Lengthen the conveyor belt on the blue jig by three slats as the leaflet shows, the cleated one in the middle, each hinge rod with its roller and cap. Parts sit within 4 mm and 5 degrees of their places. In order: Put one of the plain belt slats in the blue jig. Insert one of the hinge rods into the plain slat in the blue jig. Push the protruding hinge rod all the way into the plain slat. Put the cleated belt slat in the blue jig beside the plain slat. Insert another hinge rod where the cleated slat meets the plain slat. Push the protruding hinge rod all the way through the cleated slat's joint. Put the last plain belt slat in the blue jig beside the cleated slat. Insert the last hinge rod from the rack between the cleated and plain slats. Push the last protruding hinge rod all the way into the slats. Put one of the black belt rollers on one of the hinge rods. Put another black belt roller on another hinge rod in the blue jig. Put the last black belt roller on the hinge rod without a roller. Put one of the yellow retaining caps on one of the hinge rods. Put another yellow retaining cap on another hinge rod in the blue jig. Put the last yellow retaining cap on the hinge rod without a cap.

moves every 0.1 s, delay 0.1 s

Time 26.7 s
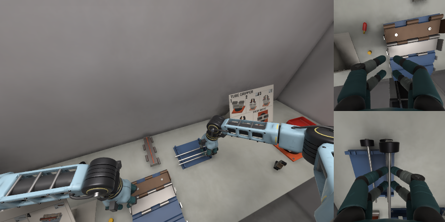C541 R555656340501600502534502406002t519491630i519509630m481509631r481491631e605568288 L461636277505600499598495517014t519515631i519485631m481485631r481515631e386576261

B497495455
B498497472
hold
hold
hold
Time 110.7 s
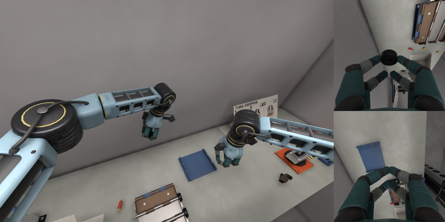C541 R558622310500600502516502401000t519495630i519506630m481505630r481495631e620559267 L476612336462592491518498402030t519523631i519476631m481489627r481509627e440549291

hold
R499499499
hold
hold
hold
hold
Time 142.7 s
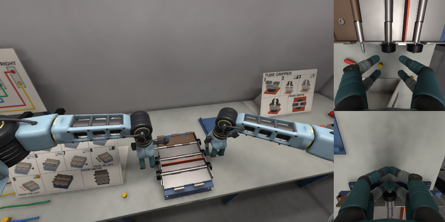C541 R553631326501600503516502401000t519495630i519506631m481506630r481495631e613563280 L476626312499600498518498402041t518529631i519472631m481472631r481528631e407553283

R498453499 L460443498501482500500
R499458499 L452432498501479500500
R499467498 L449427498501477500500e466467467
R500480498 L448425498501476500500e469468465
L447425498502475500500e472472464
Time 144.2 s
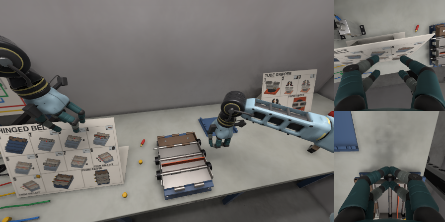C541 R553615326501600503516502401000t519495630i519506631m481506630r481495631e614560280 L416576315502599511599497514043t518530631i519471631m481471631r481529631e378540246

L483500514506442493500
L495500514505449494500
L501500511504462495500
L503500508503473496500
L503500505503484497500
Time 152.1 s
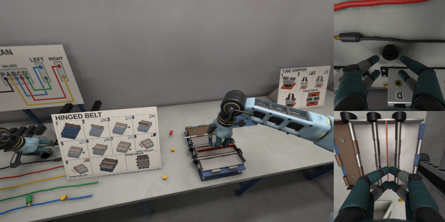C541 R553614326501600503516502401000t519495630i519506631m481506630r481495631e614560280 L341642335492592539402499482043t518530631i519471631m481471631r481529631e377563247

L501505499t500488500i500512500m500512500r500488500
L501503499t500489500
Lt500500499i500503499m500503499r500498499
Lt500497498i500508497m500504498r500497498
Lt500494497i500512495m500507496r500493497
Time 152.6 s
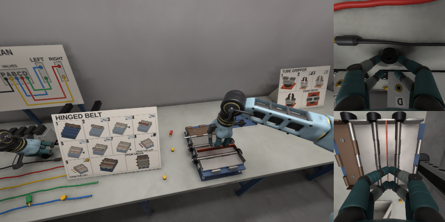C541 R553614326501600503516502401000t519495630i519506631m481506630r481495631e614560280 L342644335492592539402499482032t518524631i519477632m481481631r481520631e377564248

Li500511496r500493497
Lt500490498i500514496m500508498r500492498
Li500513496m500505499
hold
Lr500499500
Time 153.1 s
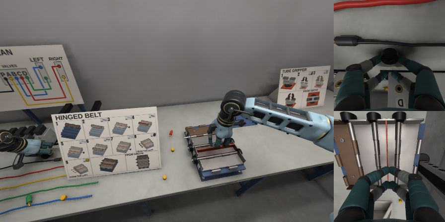C541 R553614326501600503516502401000t519495630i519506631m481506630r481495631e614560280 L342644335492592539402499482030t518523631i519477631m481490627r481510627e377564248

L501497499
L501486498
L502470498500501500500
L504447499499503501500
L506428500499505502500
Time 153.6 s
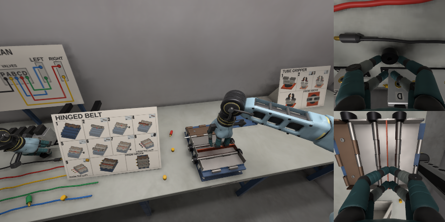C541 R553614326501600503516502401000t519495630i519506631m481506630r481495631e614559280 L342637335492592539401498483030t518523631i519477631m481491627r481510628e376561245

L508415501499507504500
L508408500499508504500
L507407500498509504500
L507407501498509504500e502473504
L507406500498509504500
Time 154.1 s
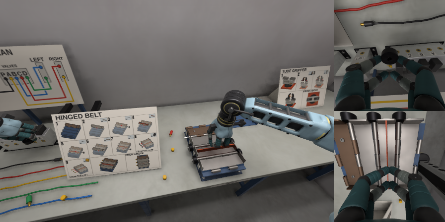C541 R553614326501600503516502401000t519495630i519506631m481506630r481495631e614560280 L344605336491592538400493493030t518523631i519477631m481491627r481510628e374552241

L507404499498509504500
L509403499498511505500
L512406499497514506500
L524418501494526511500
L535434504492539517500
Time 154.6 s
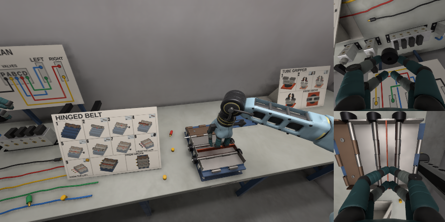C541 R553614326501600503516502401000t519495630i519506631m481506630r481495631e614560280 L348570336491593537401486510030t518523631i519477631m481491627r481510628e377541246

L546456506489551522500
L551476506488558524500
L554489506486562524500e509488511
L555495506485563523500e510488511
L555498506484563522500
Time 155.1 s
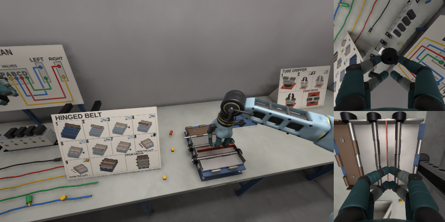C541 R553614326501600503516502401000t519495630i519506631m481506630r481495631e614560280 L367560338487594530442468575030t518523631i519477631m481491627r481510628e381535250

L554498506484563520500
L553499506483563519500
L551498506483562518500
L546498505484557516500
L540498504485550513500
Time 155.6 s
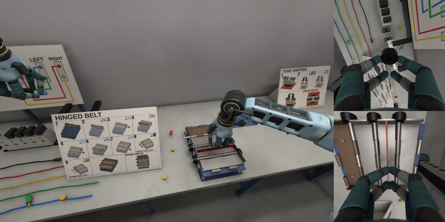C541 R553614326501600503516502401000t519495630i519506631m481506630r481495631e614559280 L387560339483596521523483596030t518523631i519477631m481491627r481510628e386531257

L530499503488538509500
L522499502491527506500
L513499500495516503500
hold
hold
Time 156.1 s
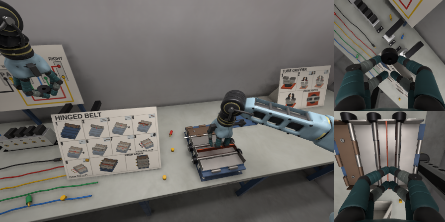C541 R553614326501600503516502401000t519495630i519506631m481506630r481495631e614559280 L396560339481597516558498582030t518523631i519477631m481491627r481510628e389530261

hold
L500499499
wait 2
B500494500
B499485500
B498473500
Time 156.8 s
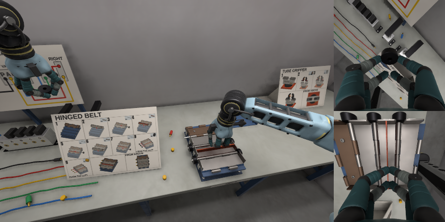C541 R553614326501600503516502401000t519495630i519506631m481506630r481495631e616559280 L396560340482597516558497581030t518523631i519477631m481491627r481510628e392530261

B497462500
B497452500
L505497499500500501500 B496444500
B496439500
B496435500
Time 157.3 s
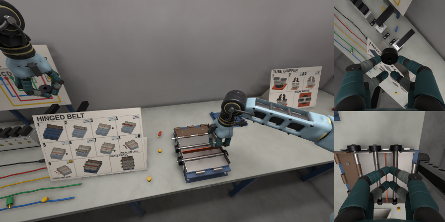C541 R553614326501600503516502401000t519495630i519506631m481506630r481495631e618559280 L396560340482597516558498581030t518523631i519477631m481491627r481510628e393530261

B496434500
B496434500
B496437500
B496442500
B496449500
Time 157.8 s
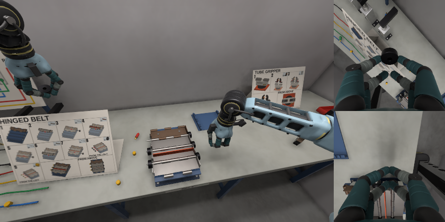C541 R553614326501600503517502401000t519495630i519506631m481506630r481495631e616559280 L396559340481597516558498581030t518523631i519477631m481491627r481510628e392530261

B497458501
B498468501
L496501498 B499479500
B499490499
hold
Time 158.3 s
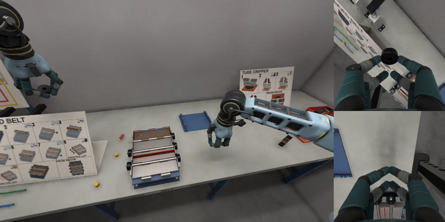C541 R552614326501600503517502401000t519495630i519506631m481506630r481495631e613559280 L395559340481597516558498581030t518523631i519477631m481491627r481510628e388530261

hold
hold
hold
hold
R492505507 L498499498497509502500
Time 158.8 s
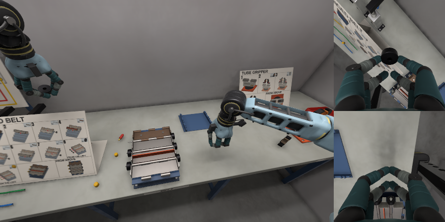C541 R553614326501600503516502401000t519495630i519506631m481506630r481495631e614559280 L396560340481597516558498581030t518523631i519477631m481491627r481510628e390530261

R479511515 L492499497493521505500
R461521528 L488499496488537508500
R447529538 L489499497483550510500
R439534545 L501499499479558511500
R437536547 L515499501477563511500
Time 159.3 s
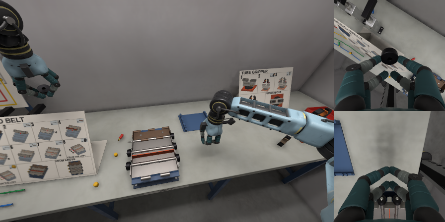C541 R542621335501600502517501401000t519495630i519506631m481506630r481495631e602564293 L392560338479597511584512553030t518523631i519477631m481491627r481510628e391530262

R441532543 L531499503476565511500e522489518
R447527536 L543500505475565509500e528486520
R458519524502500501500 L552503506474565508500e534482521
R468511513 L557509507473564507500e537487524
R481505505 L559527509475559505500e534498526
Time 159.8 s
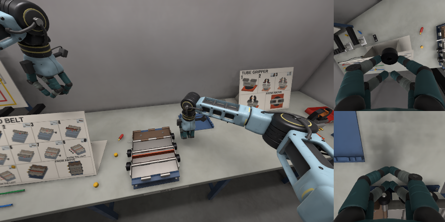C541 R522632349501600501517501401000t519495630i519506631m481506630r481495631e581569304 L404560339471596501590527466030t518523631i519477631m481491627r481510628e401525269

L559546510477551504500
L556564509481541502500
L553574508485533501500
L551579506488527500500
L551581504489524500500
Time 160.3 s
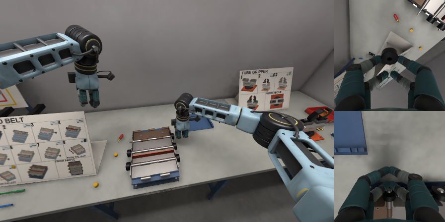C541 R518633350501600502517502401000t519495630i519506631m481506630r481495631e579570305 L424579343464593494551514415030t518523631i519477631m481491627r481510628e410531279

L551581504490522500500
L549580504490521500500
L543573503492519499500
L534564502493516499500
L522549500
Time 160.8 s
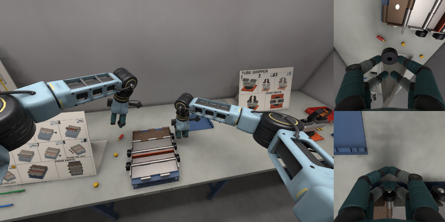C541 R518633350500600503517502401000t519495630i519506631m481506630r481495631e579570305 L441609346461592491524501403030t518523631i519477631m481491627r481510628e422545288

L512535499
L505521499
L501512499
hold
hold
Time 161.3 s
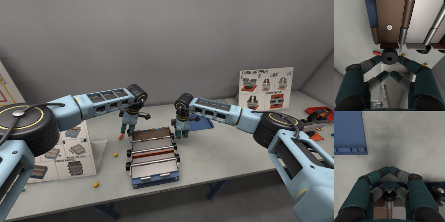C541 R518633350500600503517503401000t519495630i519506631m481506630r481495631e579570305 L446621346461592491518498402030t518523631i519477631m481491627r481510628e426551289

hold
L500499499
L500499499500501500500
hold
hold
hold
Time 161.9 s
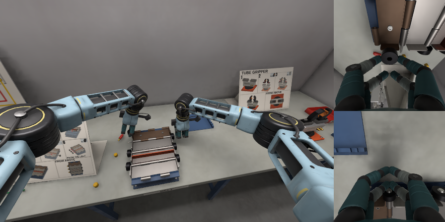C541 R518633350500600503517502401000t519495630i519506631m481506630r481495631e579570305 L446621347461592491517498402030t518523631i519477631m481491627r481510628e426551289

hold
hold
L499499498
L498499498
hold
hold
L499499498i499513497
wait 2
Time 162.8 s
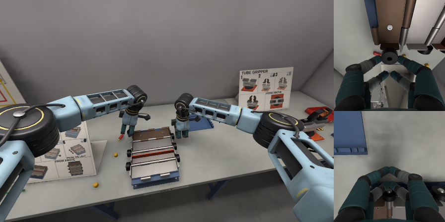C541 R518633350500600503517502401000t519495630i519506631m481506630r481495631e579570305 L445622346461592491517498402030t518523631i519477631m481491627r481510628e425551289

Li499514496
R498499499 L499501498
R496499498 L497505498
R493499498 L495508497500499499500
R492498498 L494510497
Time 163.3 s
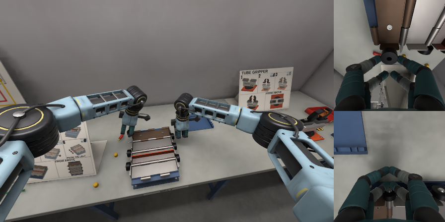C541 R517633350500600503517502401000t519495630i519506631m481506630r481495631e578570305 L445623346461592491517498402030t518523631i519477631m481491627r481510628e425551289

R492498499 L495510497
L497510498
L499510499
L501510500
L502508500
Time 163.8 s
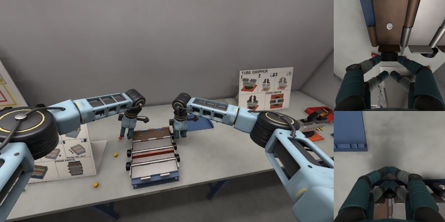C541 R515632350501600503516502401000t519495630i519506631m481506631r481495631e577570306 L444627346462592491518498402030t518523631i519477631m481491627r481510628e424553289

L502506499
L495505497501500495500i499515496
L483505494503500485500
L474508487505500475500
L469512477506500468500i499515496e423501465
